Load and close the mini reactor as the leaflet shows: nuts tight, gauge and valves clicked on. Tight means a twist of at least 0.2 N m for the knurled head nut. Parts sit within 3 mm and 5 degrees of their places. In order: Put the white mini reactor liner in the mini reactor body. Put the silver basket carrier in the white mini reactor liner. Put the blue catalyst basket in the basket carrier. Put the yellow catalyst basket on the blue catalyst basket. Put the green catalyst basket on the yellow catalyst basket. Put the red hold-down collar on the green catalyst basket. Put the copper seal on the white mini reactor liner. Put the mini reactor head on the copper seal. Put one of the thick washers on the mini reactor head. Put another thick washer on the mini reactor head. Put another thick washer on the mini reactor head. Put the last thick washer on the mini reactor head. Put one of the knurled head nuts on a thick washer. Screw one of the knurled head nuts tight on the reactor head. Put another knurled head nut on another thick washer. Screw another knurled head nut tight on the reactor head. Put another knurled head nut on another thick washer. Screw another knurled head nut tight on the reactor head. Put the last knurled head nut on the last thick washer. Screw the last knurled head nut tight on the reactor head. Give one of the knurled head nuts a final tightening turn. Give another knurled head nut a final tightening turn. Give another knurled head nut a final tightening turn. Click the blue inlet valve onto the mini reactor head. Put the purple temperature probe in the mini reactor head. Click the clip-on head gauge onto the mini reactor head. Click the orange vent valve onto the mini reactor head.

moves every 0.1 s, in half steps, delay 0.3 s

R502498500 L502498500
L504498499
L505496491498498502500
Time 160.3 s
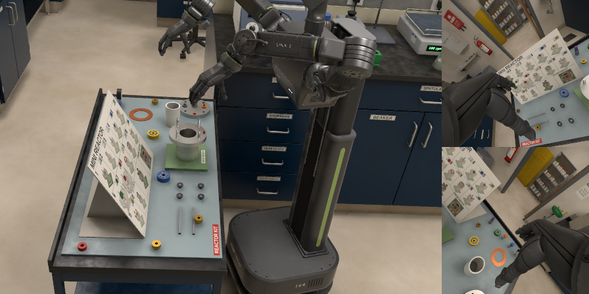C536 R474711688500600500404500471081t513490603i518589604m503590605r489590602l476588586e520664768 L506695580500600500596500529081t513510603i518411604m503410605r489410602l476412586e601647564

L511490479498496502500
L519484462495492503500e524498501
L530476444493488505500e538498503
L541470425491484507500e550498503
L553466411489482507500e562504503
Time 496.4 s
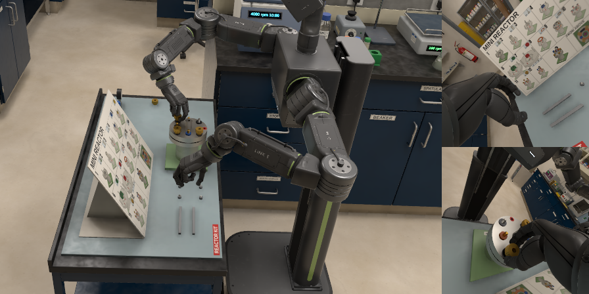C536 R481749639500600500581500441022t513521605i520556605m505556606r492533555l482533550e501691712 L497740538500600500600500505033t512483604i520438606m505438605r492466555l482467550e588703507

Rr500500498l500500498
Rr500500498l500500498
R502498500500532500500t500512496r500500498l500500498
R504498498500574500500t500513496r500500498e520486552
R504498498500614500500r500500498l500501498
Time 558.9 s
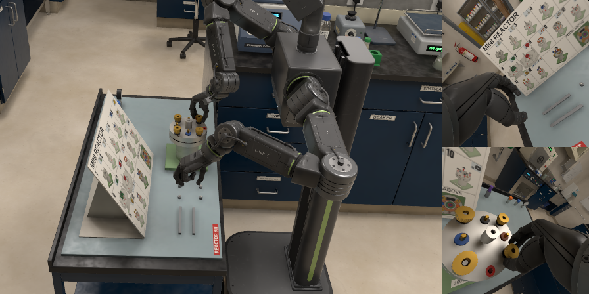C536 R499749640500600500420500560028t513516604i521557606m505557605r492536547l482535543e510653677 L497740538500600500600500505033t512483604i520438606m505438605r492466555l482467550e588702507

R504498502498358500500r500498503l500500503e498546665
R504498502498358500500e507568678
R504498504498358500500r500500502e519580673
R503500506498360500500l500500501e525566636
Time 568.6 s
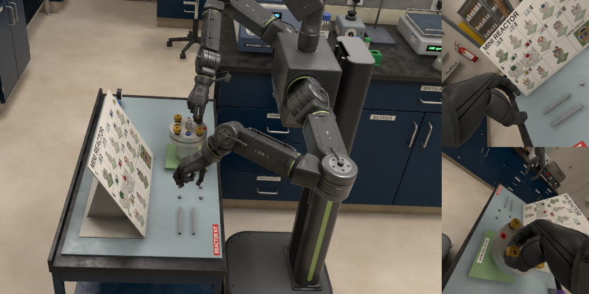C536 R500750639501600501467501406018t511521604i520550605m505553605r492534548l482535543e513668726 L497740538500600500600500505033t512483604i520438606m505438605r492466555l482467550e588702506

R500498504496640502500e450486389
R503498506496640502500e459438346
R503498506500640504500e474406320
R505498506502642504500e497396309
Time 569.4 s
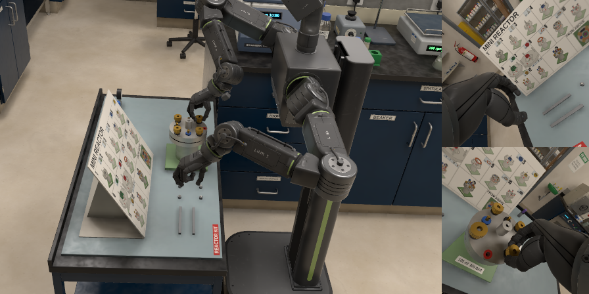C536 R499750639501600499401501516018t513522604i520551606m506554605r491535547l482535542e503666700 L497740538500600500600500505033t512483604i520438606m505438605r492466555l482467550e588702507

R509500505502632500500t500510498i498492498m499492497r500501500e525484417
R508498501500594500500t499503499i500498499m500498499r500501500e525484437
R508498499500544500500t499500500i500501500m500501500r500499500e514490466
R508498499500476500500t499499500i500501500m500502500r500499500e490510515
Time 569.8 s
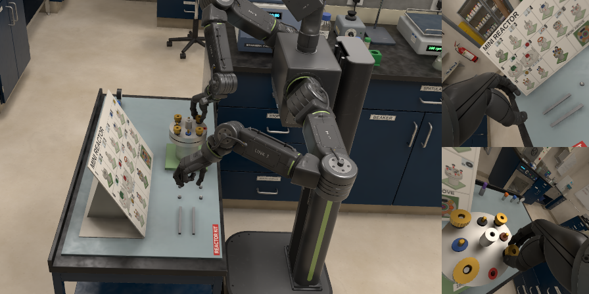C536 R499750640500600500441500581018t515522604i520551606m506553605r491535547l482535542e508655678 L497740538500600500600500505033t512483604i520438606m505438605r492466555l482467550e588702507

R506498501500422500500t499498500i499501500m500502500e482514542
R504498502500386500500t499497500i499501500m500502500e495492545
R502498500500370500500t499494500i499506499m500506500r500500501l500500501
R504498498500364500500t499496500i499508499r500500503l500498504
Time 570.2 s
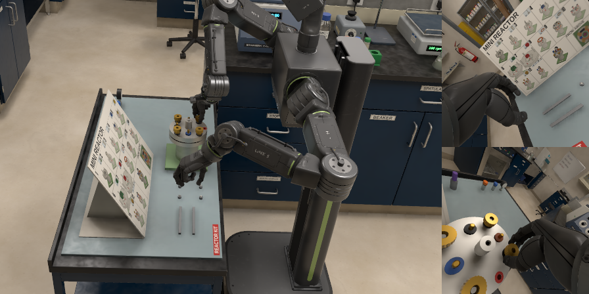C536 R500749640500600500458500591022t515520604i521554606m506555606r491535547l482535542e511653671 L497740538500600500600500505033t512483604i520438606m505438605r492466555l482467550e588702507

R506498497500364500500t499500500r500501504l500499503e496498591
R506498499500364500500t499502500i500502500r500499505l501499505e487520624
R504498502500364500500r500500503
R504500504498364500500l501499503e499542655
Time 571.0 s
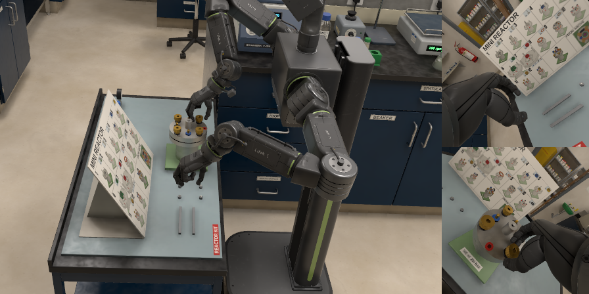C536 R500749640501600501405501469032t513517604i520562606m506561606r491535553l482533549e509654699 L497740538500600500600500505033t512483604i520438606m505438605r492466555l482467550e588702507

R504500502498376498500r500499501
R498496500496400500500e519424452
R494492497494430503500
R489490495492456505500
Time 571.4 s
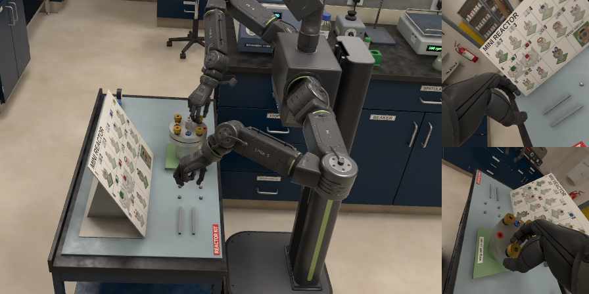C536 R501750640501600503451503413031t513517604i520561606m505561605r492534555l482533550e512664722 L497740538500600500600500505033t512483604i520438606m505438605r492466555l482467550e588702507

R494496499496464504500
R498498504498466500500e486588560
R501500506500466500500
R502500504500468500500
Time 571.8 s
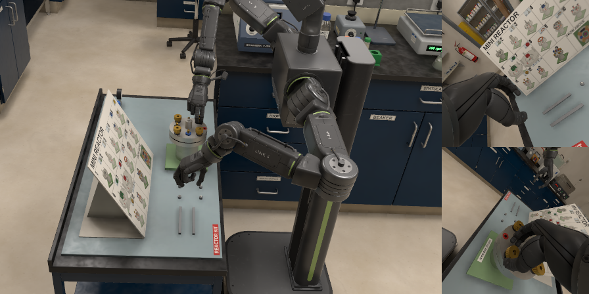C536 R500749639500600501489501401032t513517604i520561606m505562606r492534556l482533550e514657718 L497740538500600500600500505033t512483604i520438606m505438605r492466555l482467550e588702507

R504500502500468500500
R502498502500456500500t500504500i500495500m500495500
R502498504500426500500t500505500i500494500m500494500
R500498504498412500500i500494500m500494500
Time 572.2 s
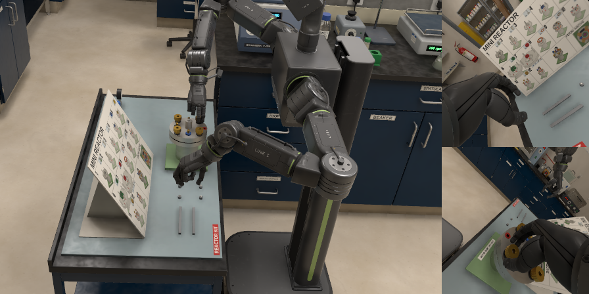C536 R500749640500600501507501400032t513517604i520561606m505562606r492533556l482533550e512669726 L497740538500600500600500505033t512483604i520438606m505438605r492466555l482467550e588702507

R502498502498430498500t499499500i500494500m500494500
Ri500494500m500494500
R504500500498484500500t499502499i500498499m500498499
Rt500511498i499497499m500497498r500500499l500500499
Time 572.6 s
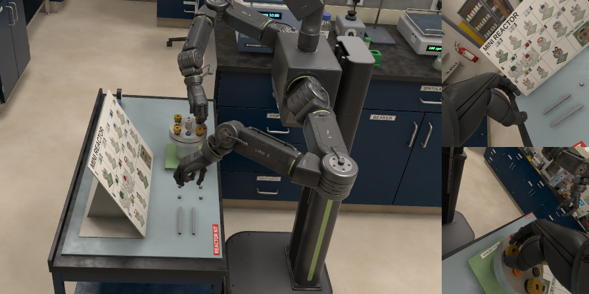C536 R500749640500600501543501410022t514521605i520555606m505556606r492533556l482533550e509680727 L497740538500600500600500505033t512483604i520438606m505438605r492466555l482467550e588702507

R502500504t501517496i499495498m500496497r500500497l500500498
Rl501500498
Rt502516496i499493498m499494498r500500497l501500498
R504498502500502500500t502514497i499494498m499495498l501501498
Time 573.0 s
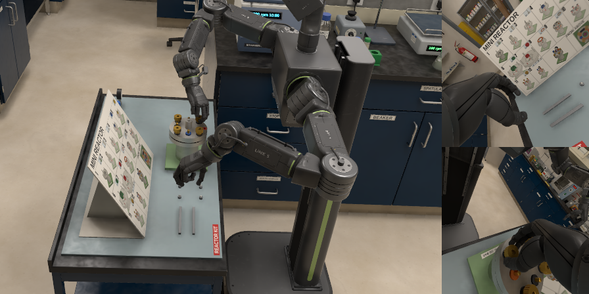C536 R500749640500600500553500415021t513519604i520553605m505553605r492533555l482533549e508684726 L497740538500600500600500505033t512483604i520438606m505438605r492466555l482467550e588702507

R504498502502534500500t502515496r500500498e509476507
R504500500502574500500t502517496i499493498m500494498r500500498l500500498
R504498500500594500500t502519495i499492498r500500498l500500498e527418511
R504498500498590500500t503519494i499492497m500493497r500500498
R504498500496578500500r500501498l500501498
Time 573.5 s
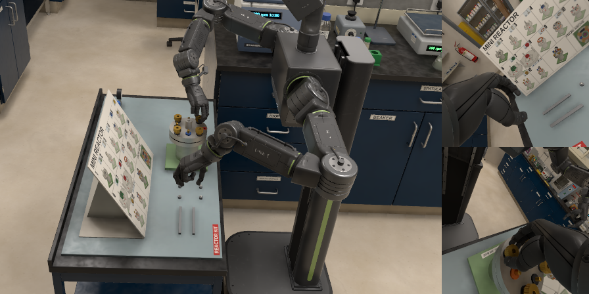C536 R500749640500600500550500413020t513521604i520553605m505553605r492534551l483533546e508683726 L497740538500600500600500505033t512483604i520438606m505438605r492466555l482467550e588702507

R504498500498572500500m500492497e516410464
R506500501500576498500e506484501
R504498500498584498500
R500498502498598500500t502516495m500491496r500501499l500501499
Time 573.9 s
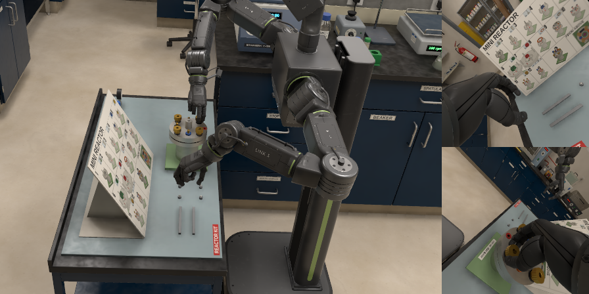C536 R500750640499600501504501400018t513522604i520552605m505554605r492534549l482534544e512669726 L497740538500600500600500505033t512483604i520438606m505438605r492466555l482467550e588702507

R496496502496614504500
R496496502496628504500e463566474
R496496502496636502500t504514496m499488496r499501499e454526427
R498498502496638502500e452470376
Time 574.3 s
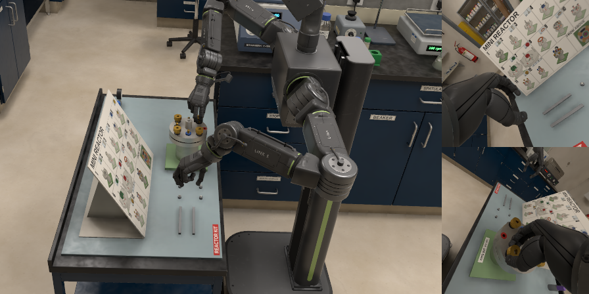C536 R501750640501600502462502408017t512524604i520551604m505555605r492535548l482535543e512670727 L497740538500600500600500505033t512483604i520438606m505438605r492466555l482467550e588702507

R500498504498638502500e462424339
R500498504500638502500e484396315
R503498506502638502500e509390308
R505498508504640502500e534394311
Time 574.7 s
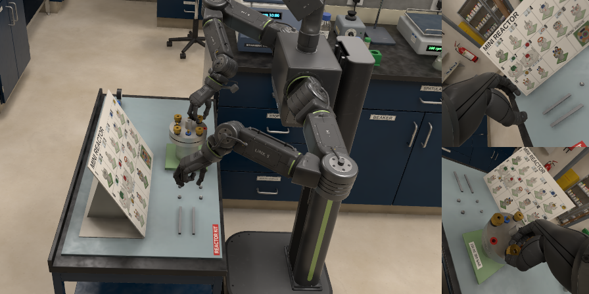C536 R500750639502600500411501455017t514524604i520552605m505556605r491536547l482535543e506676719 L497740538500600500600500505033t512483604i520438606m505438605r492466555l482467550e588702507

R505498508504640502500e542420334
R505498508502640502500
R507498505502640502500t499514496i498490497e513496416
R509498505502628500500t499510497i499493498m500493497e520492425
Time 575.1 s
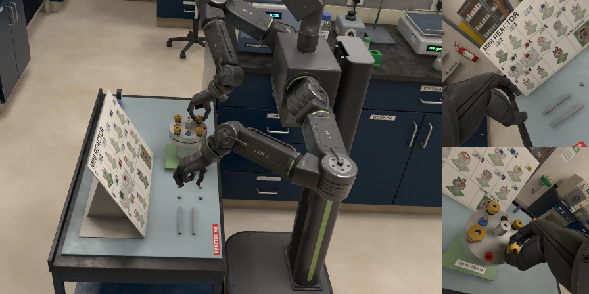C536 R500750639501600499404501527017t515525604i520553605m505556605r491536547l482535542e505659691 L497740538500600500600500505033t512483604i520438606m505438605r492466555l482467550e588702507

R508498503502592498500t499503499i500498499m500498499e522486439
R510498501502542498500t499500500i500501500m500501500e513490468
R510498501502476498500i500502500m500502500e488512515
R506498501500420498500t500499500i500502500m500502500e481514544
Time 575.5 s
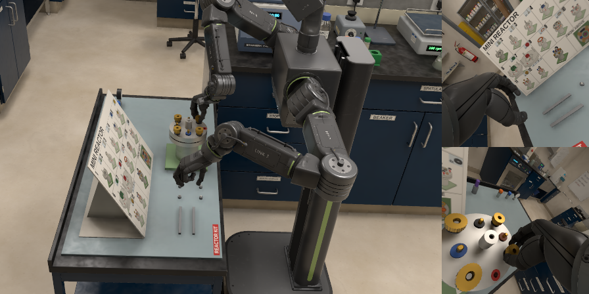C536 R499750640499600500449500586017t516523604i520552605m505554605r491536547l482535542e509655674 L497740538500600500600500505033t512483604i520438606m505438605r492466555l482467550e588702507

R504498502500384498500t500498500i499502500m500503500e495494549
R504498500500368498500t498496500i499505500m500505500r500500501l500500501
R506498499502362500500t496496500i499505500r500499503l500499503
R508498499502360500500m500502500r500498506l501497504e492498595
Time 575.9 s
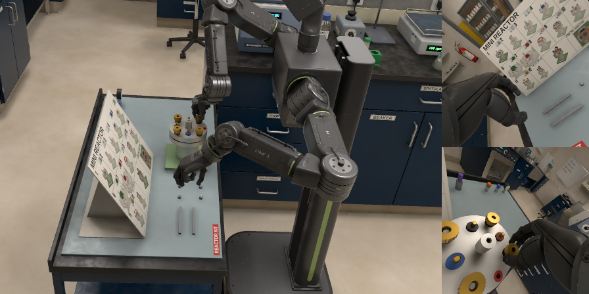C536 R500750640499600500452499587022t517522604i521556605m505557605r491536547l482535542e510654673 L497740538500600500600500505033t512483604i520438606m505438605r492466555l482467550e588702507

R506498499500360500500t498499500r500500504l500499503e481530635
R504498500498360500500r500500502l501498503
R504498502498362500500r500500502e501540655
R504498502498362502500l501499502e512556664
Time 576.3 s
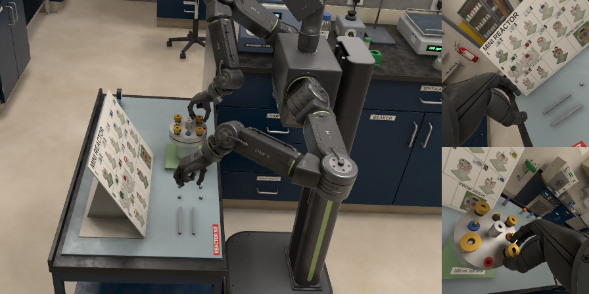C536 R500750640500600501405500532031t514518604i520561605m505561605r491534550l482534545e510651683 L497740538500600500600500505033t512483604i520438606m505438605r492466555l482467550e588702507

R506498501500362502500r500500502e518568661
R502500504498368502500r500500502e524558630
R498498504498394502500l500501501e521536584
R496496502496424502500e517512542
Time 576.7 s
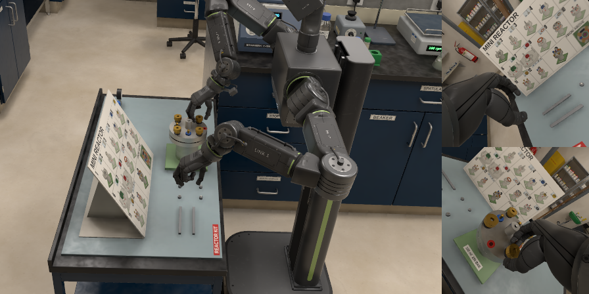C536 R500750640501600501410501457031t513517604i520561605m505561605r491534553l482532548e509657706 L497740538500600500600500505033t512483604i520438606m505438605r492466555l482467550e588702507

R498496500496448500500e509496513
R500498500498458500500e506484495
R504500500500462498500
R504500502500462498500e507446453
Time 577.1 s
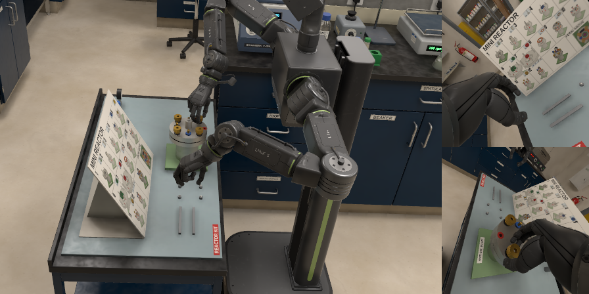C536 R501750640500600501452501412031t513517604i520561605m505561605r491534555l482533550e512664723 L497740538500600500600500505033t512483604i520438606m505438605r492466555l482467550e588702507

R504500502500462498500e508438441
R498498498498458502500e495518507
R496498498498448504500e485596562
R498498504498438502500
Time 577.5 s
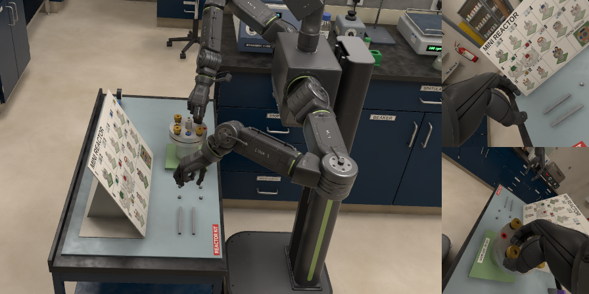C536 R501750640501600501474501403031t513517604i520561605m505561605r491534555l482533550e513659720 L497740538500600500600500505033t512483604i520438606m505438605r492466555l482467550e588702507

R501498510500428500500t499501500
R503498508500410498500t499502500
R504498504500390498500i500499500m500499500e468592485
R504498502498374498500t500505500i500496500m500495500
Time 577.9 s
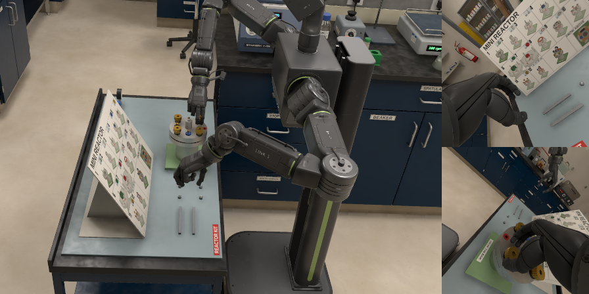C536 R500750639499600501500501400032t514516604i520561605m505561605r491534555l482533550e512667724 L497740538500600500600500505033t512483604i520438606m505438605r492466555l482467550e588702507

R504498502498368498500i500496500e456554432
R504498502498396498500t500502500i500496500m500495500
R504498502498436498500t500499500i500496500m500495500
Ri500496500m500495500
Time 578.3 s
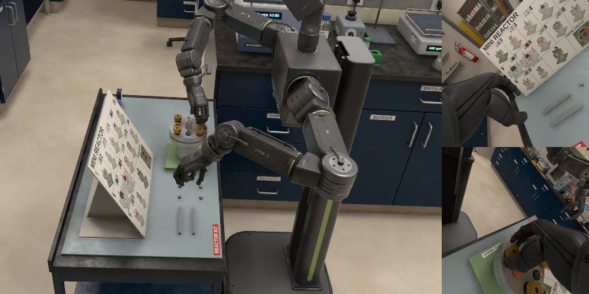C536 R500750640499600502552502414028t513519604i520560605m505559605r491534555l482533550e508683725 L497740538500600500600500505033t512483604i520438606m505438605r492466555l482467550e588702507

Ri500496500m500495500
Ri500495500m500499500
Ri500495500
R500500502i500495500
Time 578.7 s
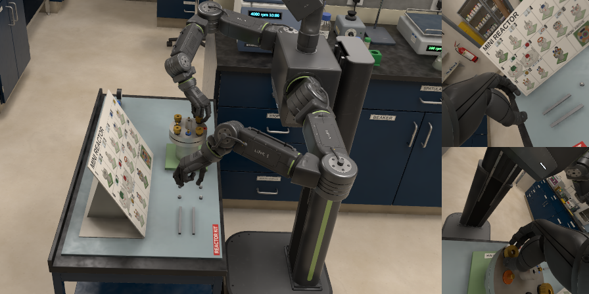C536 R501749640500600500584500446023t513518605i520554605m505553605r491534555l482533550e503687718 L497740538500600500600500505033t512483604i520438606m505438605r492466555l482467550e588702507

Rt499505499i500499499m500497499
R500500502500516502500t500512498i499496498m500494498r500500499l500500499
R498500502500560502500t501518495i498493497m500491496r500500497l501500498e518486534
R498500500500602502500t501519495i498491497m500491496
